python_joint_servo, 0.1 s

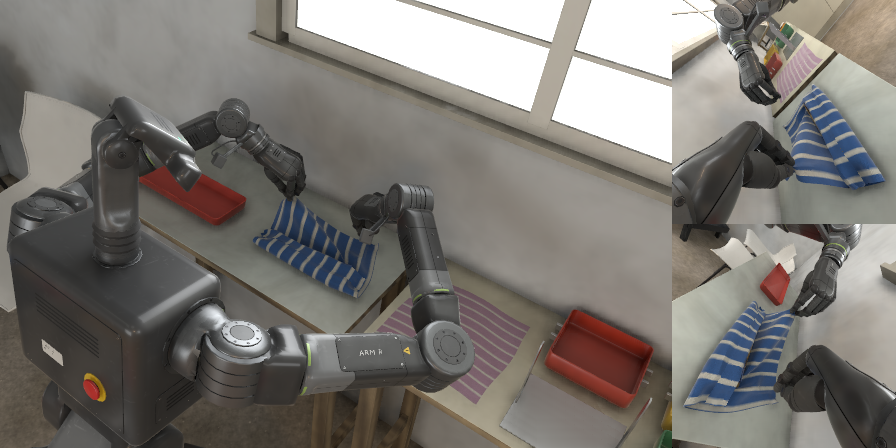R joints 82 42 -59 93 90 -67 -41, 580 -129 886, 27 2 -96, 17 98 7, 0, tips 13 53 120, 21 48 124, 4 53 124, -13 56 122, -29 59 110. L joints 77 34 -49 95 81 -74 -36, 571 86 901, 29 -4 -96, -14 99 -8, 0, tips 14 -42 125, 22 -51 126, 4 -51 126, -12 -47 122, -28 -49 109. Torso joints 179. Base. Camera -319 -608 1757, 65 41 -64, 58 -81 7
right.servo_j([1.428, 0.733, -1.038, 1.619, 1.569, -1.164, -0.710])
right.gripper.move(0.000)
right.move_thumb(0.013, 0.053, 0.120)
right.move_index(0.021, 0.048, 0.124)
right.move_middle(0.004, 0.053, 0.124)
right.move_ring(-0.013, 0.056, 0.122)
right.move_little(-0.029, 0.059, 0.110)
left.servo_j([1.339, 0.593, -0.862, 1.654, 1.419, -1.289, -0.634])
left.gripper.move(0.000)
left.move_thumb(0.014, -0.042, 0.125)
left.move_index(0.022, -0.051, 0.126)
left.move_middle(0.004, -0.051, 0.126)
left.move_ring(-0.012, -0.047, 0.122)
left.move_little(-0.028, -0.049, 0.109)
torso.move(0.179)
base.move(0.000, 0.000, 0.000)

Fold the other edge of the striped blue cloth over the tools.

right.servo_j([1.444, 0.657, -1.045, 1.477, 1.621, -1.215, -0.778])
right.gripper.move(0.038)
right.move_thumb(0.015, 0.020, 0.125)
right.move_index(0.022, 0.073, 0.126)
right.move_middle(0.003, 0.075, 0.126)
right.move_ring(-0.013, 0.076, 0.122)
right.move_little(-0.028, 0.074, 0.110)
left.servo_j([1.346, 0.572, -0.868, 1.603, 1.423, -1.293, -0.656])
left.move_thumb(0.019, -0.072, 0.110)
left.move_index(0.019, -0.033, 0.118)
left.move_middle(0.005, -0.042, 0.121)
left.move_ring(-0.012, -0.048, 0.122)
